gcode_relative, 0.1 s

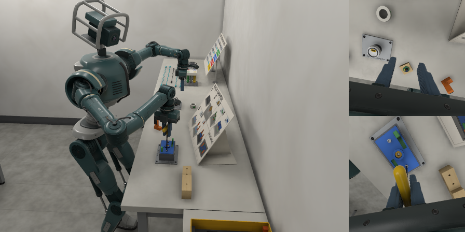R 416 -141 147, 1 -1 -100, 100 -9 1, 13. L 345 379 178, 0 0 -100, 25 -97 0, 42. Base. Camera 793 -1294 851, -25 86 -45, 96 29 2

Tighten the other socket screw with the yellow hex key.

T1 G91 G1 X0.0 Y0.0 Z0.0 A0.0 B0.0 C0.0 S0.3
